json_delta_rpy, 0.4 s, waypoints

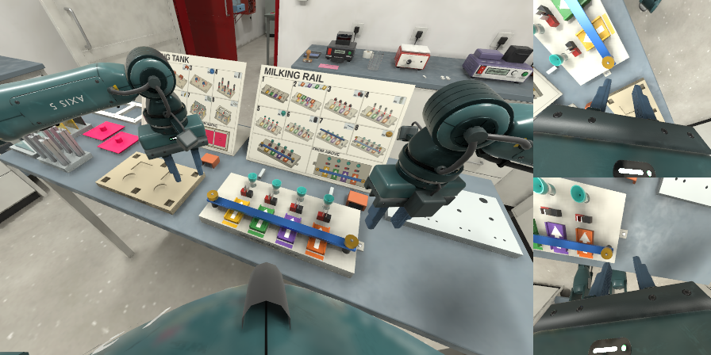R 318 -215 148, 0 0 -100, 4 -100 0, 38. L 443 174 151, 0 0 -100, -43 90 0, 38. Base. Head 0 45. Camera 110 0 471, 70 0 -71, 0 -100 0

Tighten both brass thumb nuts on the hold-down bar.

{"right": {"position": {"x": 0.1, "y": -50.2, "z": 35.8}, "rotation": {"roll": -0.1, "pitch": 0.1, "yaw": 0.0}}, "left": {"position": {"x": -0.5, "y": 49.4, "z": 35.6}, "rotation": {"roll": 0.1, "pitch": 0.1, "yaw": 0.1}}}
